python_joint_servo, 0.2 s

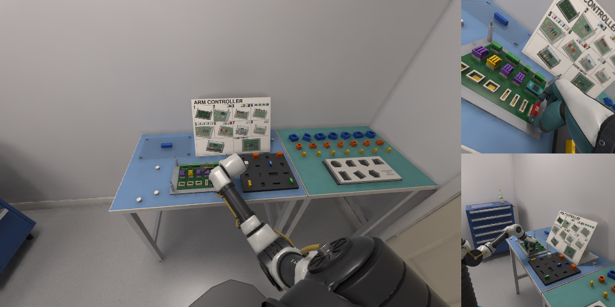R joints 16 14 93 -2 -71 31, 528 -353 40, 4 4 -100, 88 -48 1, 14, tips 16 26 125, 16 66 126, 7 45 63, -10 43 56, -22 42 51. Torso joints 321. Base. Head -36 40. Camera 87 -53 687, 59 -45 -68, -59 -81 3
arm.servo_j([0.277, 0.239, 1.624, -0.040, -1.242, 0.542])
arm.gripper.move(0.014)
arm.move_thumb(0.016, 0.026, 0.125)
arm.move_index(0.016, 0.066, 0.126)
arm.move_middle(0.007, 0.045, 0.063)
arm.move_ring(-0.010, 0.043, 0.056)
arm.move_little(-0.022, 0.042, 0.051)
torso.move(0.321)
base.move(0.000, 0.000, 0.000)
head.move(-0.627, 0.697)

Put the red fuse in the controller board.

arm.servo_j([0.277, 0.239, 1.623, -0.040, -1.240, 0.541])
arm.gripper.move(0.023)
arm.move_thumb(0.016, 0.018, 0.125)
arm.move_index(0.016, 0.073, 0.126)
arm.move_middle(0.007, 0.045, 0.065)
arm.move_ring(-0.010, 0.042, 0.057)
arm.move_little(-0.022, 0.041, 0.052)
